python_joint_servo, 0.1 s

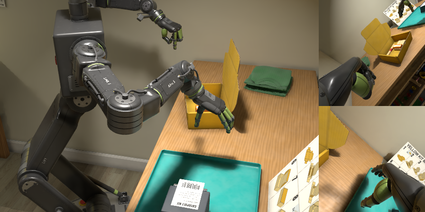R joints 80 78 -84 130 51 -77 76, 425 -324 988, 1 2 -100, 94 -33 0, 89, tips 15 -5 124, 21 99 126, 4 99 126, -13 99 122, -28 99 105. L joints 58 90 -62 119 108 -37 -25, 425 296 1022, 19 -18 -97, -70 67 -26, 0, tips 21 -44 81, 18 -48 125, 6 -43 74, -10 -40 67, -22 -38 60. Torso joints 444. Base. Camera 67 -1422 1732, 14 85 -50, 98 -17 -2
right.servo_j([1.401, 1.368, -1.463, 2.276, 0.885, -1.340, 1.329])
right.gripper.move(0.089)
right.move_thumb(0.015, -0.005, 0.124)
right.move_index(0.021, 0.099, 0.126)
right.move_middle(0.004, 0.099, 0.126)
right.move_ring(-0.013, 0.099, 0.122)
right.move_little(-0.028, 0.099, 0.105)
left.servo_j([1.019, 1.570, -1.085, 2.077, 1.879, -0.646, -0.437])
left.gripper.move(0.000)
left.move_thumb(0.021, -0.044, 0.081)
left.move_index(0.018, -0.048, 0.125)
left.move_middle(0.006, -0.043, 0.074)
left.move_ring(-0.010, -0.040, 0.067)
left.move_little(-0.022, -0.038, 0.060)
torso.move(0.444)
base.move(0.000, 0.000, 0.000)

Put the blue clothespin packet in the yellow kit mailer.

right.servo_j([1.385, 1.525, -1.438, 2.229, 0.947, -1.228, 1.207])
right.gripper.move(0.094)
right.move_thumb(0.015, -0.008, 0.125)
right.move_index(0.021, 0.101, 0.126)
right.move_middle(0.004, 0.102, 0.126)
right.move_ring(-0.013, 0.103, 0.122)
right.move_little(-0.028, 0.101, 0.105)
left.servo_j([1.019, 1.569, -1.085, 2.077, 1.877, -0.647, -0.435])
left.move_index(0.017, -0.048, 0.125)
left.move_ring(-0.010, -0.040, 0.066)
